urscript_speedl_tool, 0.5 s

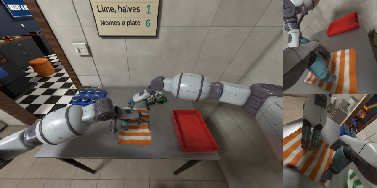R -12 563 446, 0 100 0, -100 0 4, 114, tips 21 -9 153, 30 125 155, 6 126 154. L -57 566 312, 1 100 0, -85 1 -53, 70, tips 21 -13 153, 30 -103 155, 6 -104 154. Base. Head 0 43. Camera 1501, 0 68 73, 100 0 0

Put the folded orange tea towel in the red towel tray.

speedl(in_tool([0.000, 0.000, 0.000, 0.00, 0.00, 0.00]), a=5) # right
rq_move(11) # right
set_thumb([0.000, 0.000, 0.000]) # right
set_index([0.000, 0.000, 0.000]) # right
set_middle([0.000, 0.000, 0.000]) # right
speedl(in_tool([-0.055, 0.016, 0.001, 0.00, -0.01, -0.66]), a=5) # left
rq_move(104) # left
set_thumb([0.000, 0.003, 0.000]) # left
set_index([0.000, -0.004, 0.000]) # left
set_middle([0.000, 0.000, 0.000]) # left
set_base([0.000, 0.000, 0.000])
set_head([0.00, 0.00])
